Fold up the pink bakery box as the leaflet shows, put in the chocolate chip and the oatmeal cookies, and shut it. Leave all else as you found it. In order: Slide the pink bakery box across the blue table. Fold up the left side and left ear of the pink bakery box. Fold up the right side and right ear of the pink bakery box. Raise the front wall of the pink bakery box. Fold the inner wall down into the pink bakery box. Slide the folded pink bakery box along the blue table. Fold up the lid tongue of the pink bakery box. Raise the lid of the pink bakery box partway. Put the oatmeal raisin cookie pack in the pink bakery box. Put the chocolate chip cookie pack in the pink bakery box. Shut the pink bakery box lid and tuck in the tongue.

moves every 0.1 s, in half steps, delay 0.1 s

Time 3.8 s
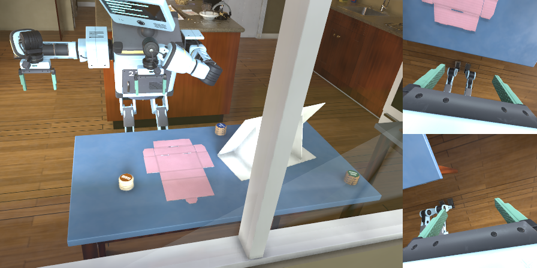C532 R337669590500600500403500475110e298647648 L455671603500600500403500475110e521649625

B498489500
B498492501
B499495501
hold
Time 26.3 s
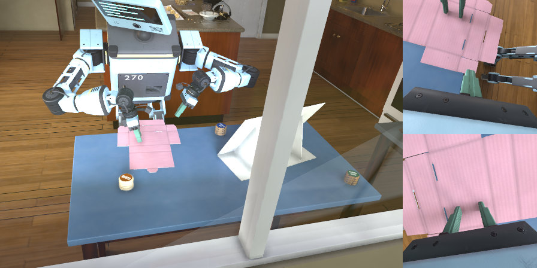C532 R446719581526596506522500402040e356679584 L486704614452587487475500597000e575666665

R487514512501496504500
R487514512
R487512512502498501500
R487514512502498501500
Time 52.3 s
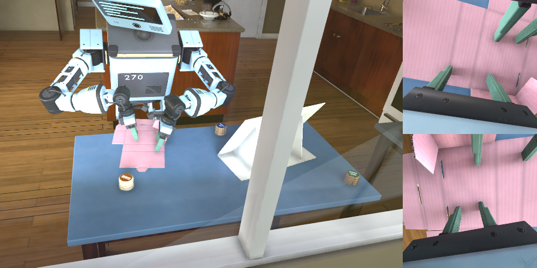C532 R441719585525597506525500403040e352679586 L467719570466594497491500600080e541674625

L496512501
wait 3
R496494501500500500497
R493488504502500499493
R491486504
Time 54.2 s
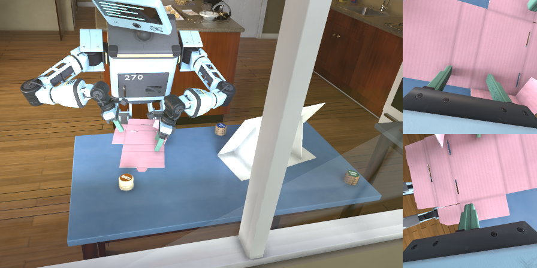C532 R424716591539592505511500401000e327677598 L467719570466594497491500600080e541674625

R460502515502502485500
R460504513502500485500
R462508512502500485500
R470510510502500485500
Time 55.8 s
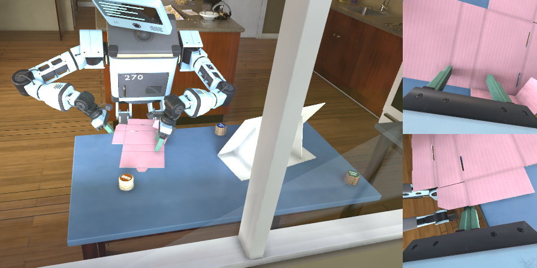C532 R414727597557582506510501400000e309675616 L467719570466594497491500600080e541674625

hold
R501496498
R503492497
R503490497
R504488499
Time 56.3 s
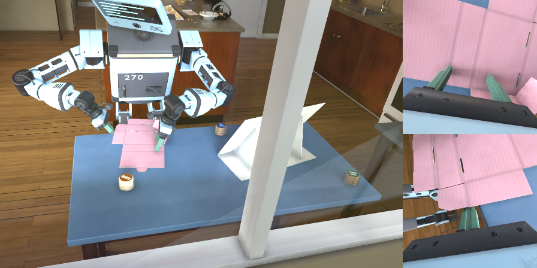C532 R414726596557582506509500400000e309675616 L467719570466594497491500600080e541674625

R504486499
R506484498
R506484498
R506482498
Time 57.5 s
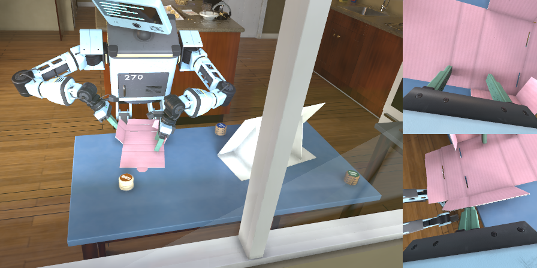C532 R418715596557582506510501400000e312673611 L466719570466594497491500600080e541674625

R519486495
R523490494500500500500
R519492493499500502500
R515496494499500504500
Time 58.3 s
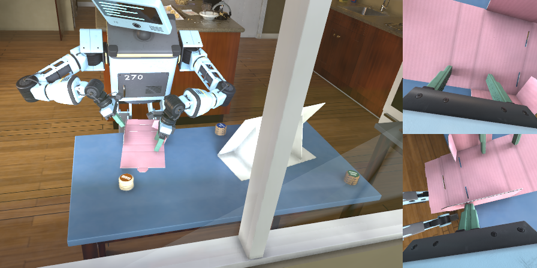C532 R425711595552585505509501400000e320676603 L466719570465594497490500600080e541674625

R510502497500500506500
R510502497500500506500
R510502499500500506500
R512504499499500504500
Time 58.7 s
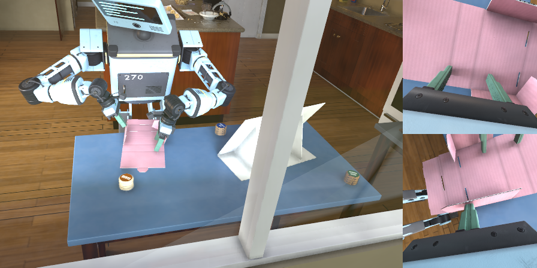C532 R427711595548588505510501400000e324677600 L466719570465594497490500600080e541674625

R513506501
R515506500
R515506500
R512506499
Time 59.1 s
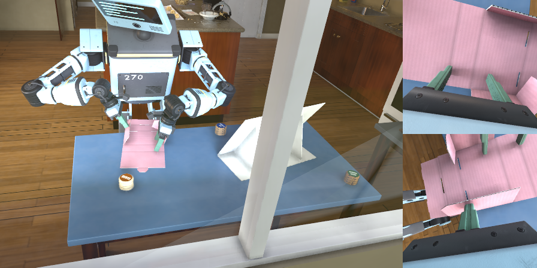C532 R429712595547588505510500400000e328678598 L466719570465594497490500600080e541674625

R508504500
R504502499
hold
hold
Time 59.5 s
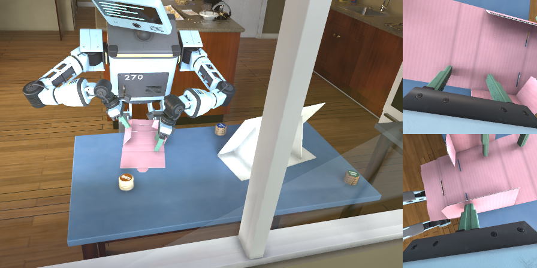C532 R431712595547588505510500400000e329679597 L466719570465594497490500600080e541674625

hold
hold
hold
R501502498
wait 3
R501502498
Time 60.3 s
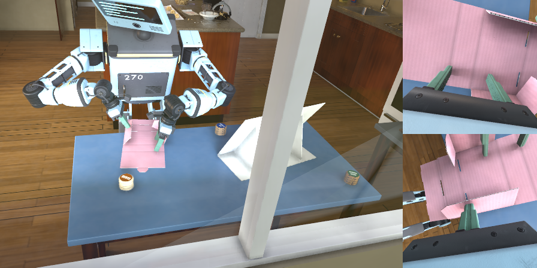C532 R431713595547588505510500400000e330679597 L466719570465594497490500600080e541674625

R503504497
R507504496
R507504496
R508504498500498500500
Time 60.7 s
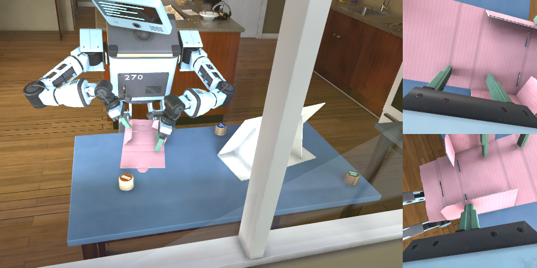C532 R431713594547588505510501400000e330679597 L466719570465594497490500600080e541674625

R508506498
R508506498
R508508498
R506508498
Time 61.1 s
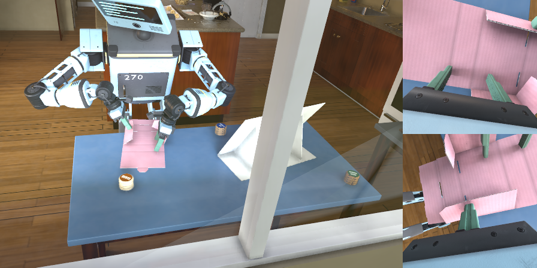C532 R433714594547588506511501401000e331680596 L466719570466594497491500600080e541674625

R499500498
hold
hold
hold
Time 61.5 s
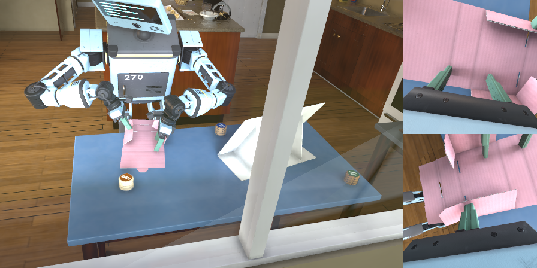C532 R433714594547588506511501401000e331680596 L466719570465594497491500600080e541674625

hold
hold
hold
R501502498
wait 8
R497494497498500501500
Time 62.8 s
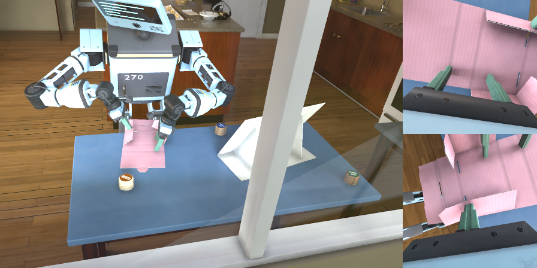C532 R433714594547588505511501401000e331680596 L466719570465594497491500600080e541674625

R491488496
R483488498
R477494500
R471496499
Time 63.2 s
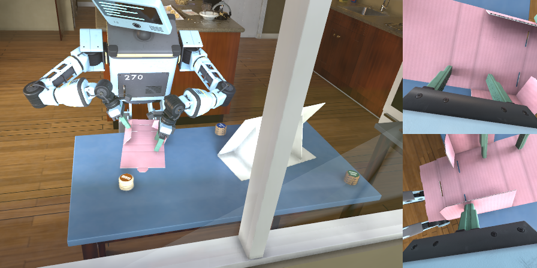C532 R431712594547588505511500401000e330679597 L466719570465594497491500600080e541674625

R469498500
R470502506499500504500
R476508512498500509500
R482514517499500511500
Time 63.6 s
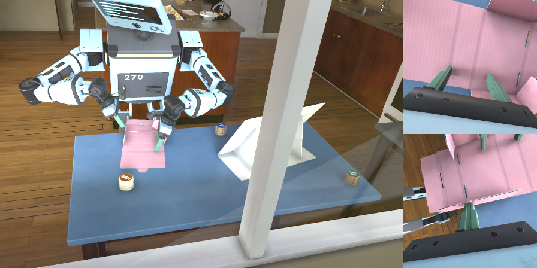C532 R425711594546589504511499401000e324676600 L466719570465594497491500600080e541674625

R485516522499500513500
R488514524501500510500
R492510525500500506500
R494506524
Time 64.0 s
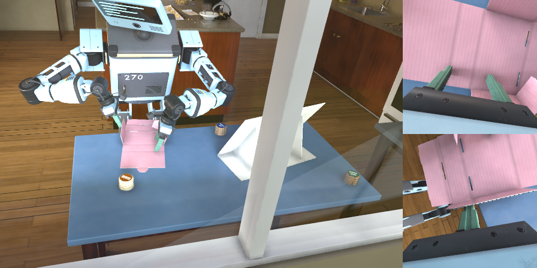C532 R421714599539592504511500401000e324677600 L466719570465594497491500600080e541674625

R500502525
R504502522
R505504517
R503502510502500501500
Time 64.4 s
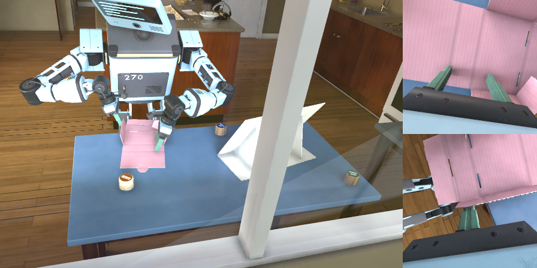C532 R421715604537593503511499401000e324678600 L466719570465594497491500600080e541674625

hold
hold
hold
hold
R501502502499500502500
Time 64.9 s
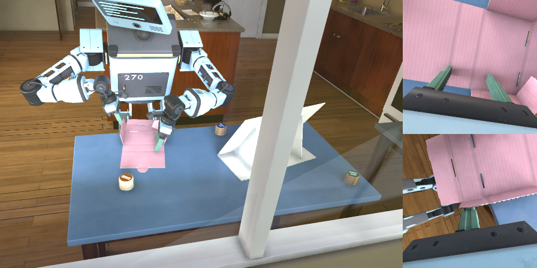C532 R421715606537593504510500401000e325678600 L466719570465594497491500600080e541674625

R503502503499500504500
R505500505500498506500
R505498503500500508500
R505498505498500509500
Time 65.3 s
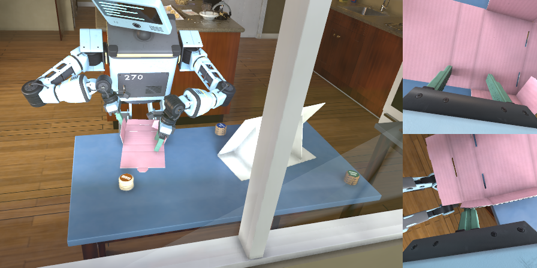C532 R422715607533594504511500401000e327679598 L466719570465594497491500600080e541674625

R505498505498500509500
R509498504499500511500
R513498501499500511500
R515500502499500511500
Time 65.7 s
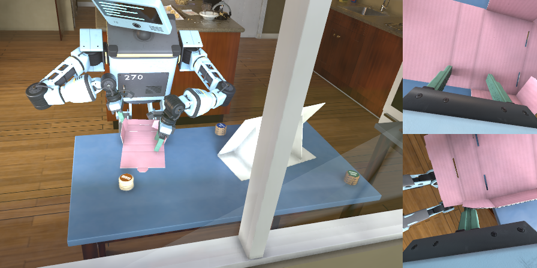C532 R424715608526596502511500401000e334680594 L466719570465594497491500600080e541674625

R516500504499500511500
R518500506499500511500
R520502505499500513500
R523502500499500513500
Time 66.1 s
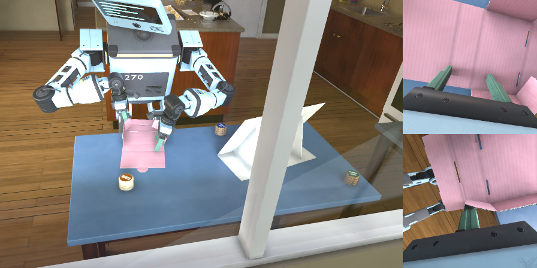C532 R427715609518598501511499401000e343680590 L466719570465594497491500600080e541674625

R524502496499500513500
R525500491499500511500e546484480
R524498488499500511500e542474479
R523500484498500509500e536470480
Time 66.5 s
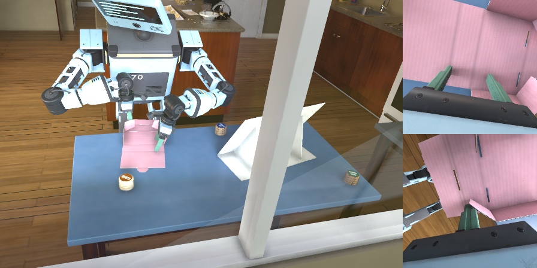C532 R432715608510600501511500401000e354679585 L466719570465594497491500600080e541674625

R522500482498500509500e531476484
R519500478500500506500
R516500475500500506500
R514500474500500506500e517486493 L499514502
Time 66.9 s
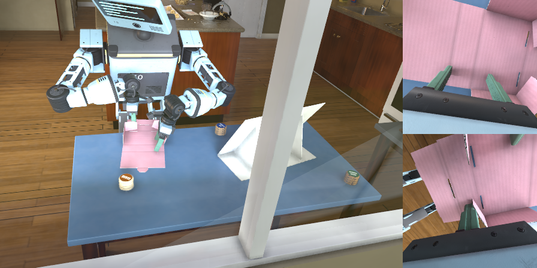C532 R436715604504600500511500401000e361674582 L466719570465594497491500600080e541674625

R512498474499500504500e513478493
R510500475e504478493
R506502476e500480494
R503502479
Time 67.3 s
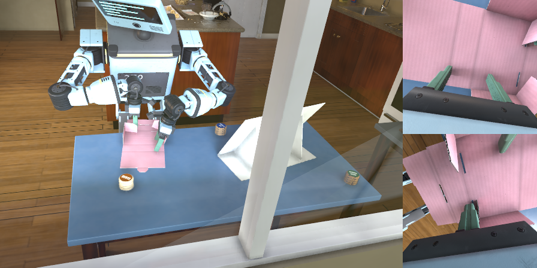C532 R438714599501600499511499401000e364671580 L466719570465594497491500600080e541674625

R499502480 L499516502
R499500488500500500500 L499514502
hold
hold
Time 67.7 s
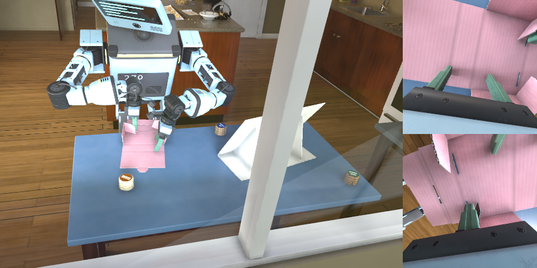C532 R438715595501600500511500401000e363669580 L466719570466594497491500600080e541674625

hold
hold
R501502498
R502502493501500502500
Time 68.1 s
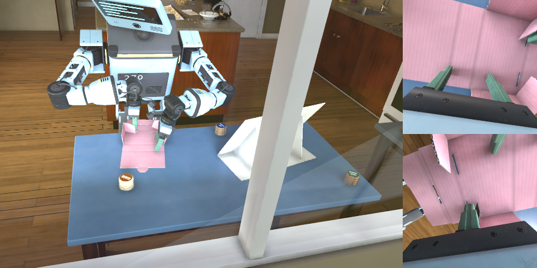C532 R439715595501600499511499401000e363669580 L466719570466594497491500600080e541674625

R502502491
R501500489
R499500490
R497500490
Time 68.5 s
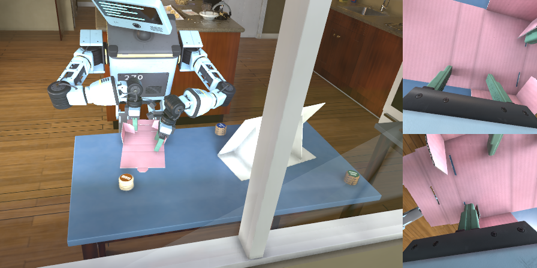C532 R439715594500600500511500401000e364669580 L466719570465594497491500600080e541674625

R497500490
R497500490501502502500
R497500490
R497500490
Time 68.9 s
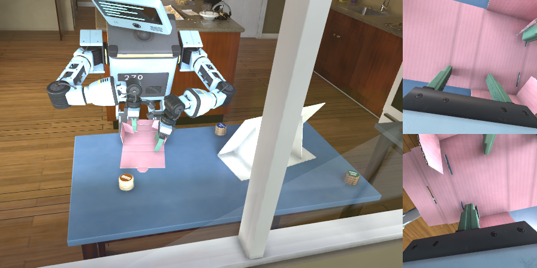C532 R438715592499600500510500401000e363669580 L466719570466594497491500600080e541674625

R495500489
R495502489
R494502491
R494502491
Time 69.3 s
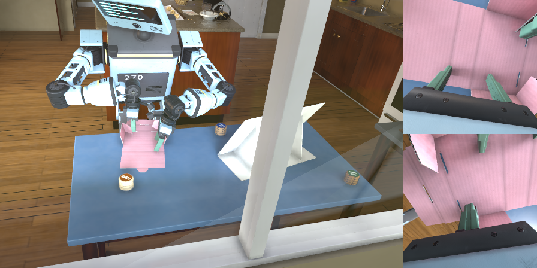C532 R437715590499600500510500401000e362668580 L466719570466594497491500600080e541674625

R494500493
hold
hold
hold
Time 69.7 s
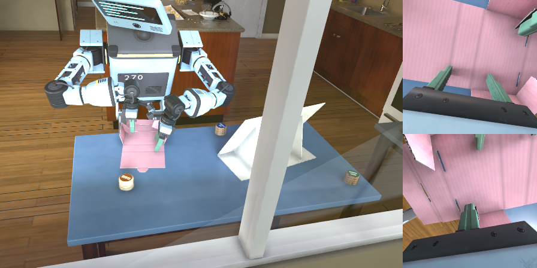C532 R436715589499600500510500401000e361668580 L466719570466594497491500600080e541674625

R499502498502498499500
R497500497
R495500495499498498500
R493500496499498498500
R493500496
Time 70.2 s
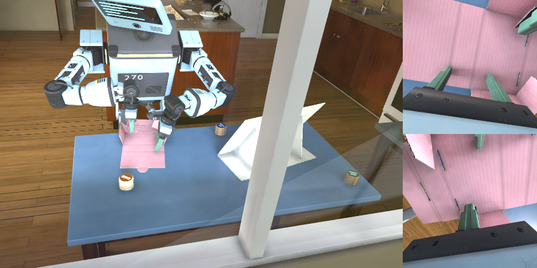C532 R436715589499600501511501401000e360668580 L466719570465594497491500600080e541674625

R495498495500498500500
R497498495
R499500496500498500500
hold
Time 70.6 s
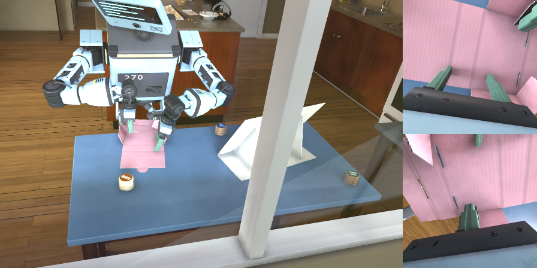C532 R435714588500600500513500401000e358668581 L466719570466594497491500600080e541674625

hold
hold
R508498508
R515496519
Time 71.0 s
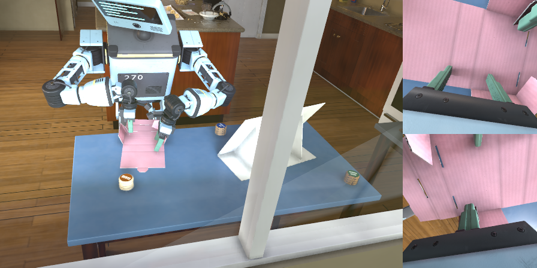C532 R435714588500600500513500401000e358668581 L466719570466594497491500600080e541674625

R516496523
R512496524500502500500
R508498529
R502500532
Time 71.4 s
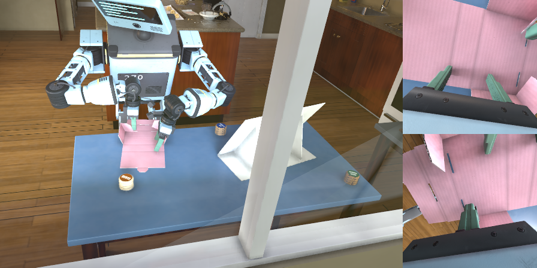C532 R438713593500600500512500401000e362668580 L466719570465594497491500600080e541674625

R497502534501500498500
R493502535501500496500
R490502534502500491500
R487502528503500487500e465504507
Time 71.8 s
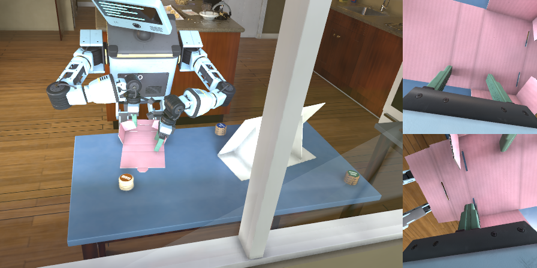C532 R437713600502600500512500401000e362670580 L466719570465594497491500600080e541674625

R481500522504500482500
R476500519504500482500
R476502512504500482500
R479504506504500482500
